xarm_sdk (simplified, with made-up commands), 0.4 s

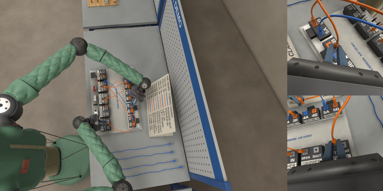R 523 186 958, 71 1 -71, 1 -100 0, 11. L 734 300 958, -50 -50 -71, -71 71 0, 11. Base. Camera 686 -69 2295, 10 31 -95, 99 -15 6
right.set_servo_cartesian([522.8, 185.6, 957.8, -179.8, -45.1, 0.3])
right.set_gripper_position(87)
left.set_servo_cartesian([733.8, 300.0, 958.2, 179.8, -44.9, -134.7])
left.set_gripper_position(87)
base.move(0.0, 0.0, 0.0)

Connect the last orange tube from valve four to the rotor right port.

right.set_servo_cartesian([522.3, 180.8, 957.2, -179.8, -45.0, 0.1])
right.set_gripper_position(2)
left.set_servo_cartesian([734.0, 294.4, 957.8, 179.7, -44.9, -134.7])
left.set_gripper_position(3)
base.move(0.0, -0.1, 0.0)
